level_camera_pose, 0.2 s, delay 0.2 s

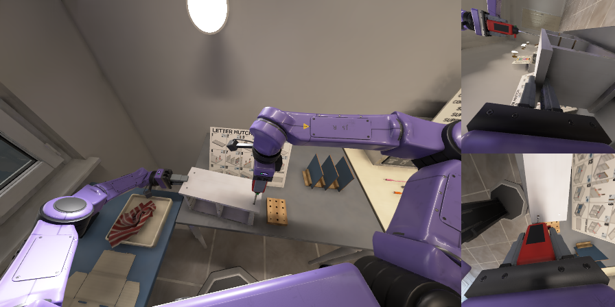R 89 419 261, 0 100 0, 14 0 99, 46. L -202 597 374, 100 0 -7, 0 100 0, 16. Base. Head -10 48. Camera 761, 0 74 67, 100 0 0
R522605315500600500514500599046 L450649343600500493500600500016 B500500500 E500500

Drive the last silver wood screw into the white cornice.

R522606315500600499514500599036 L450650343600500493500600500000
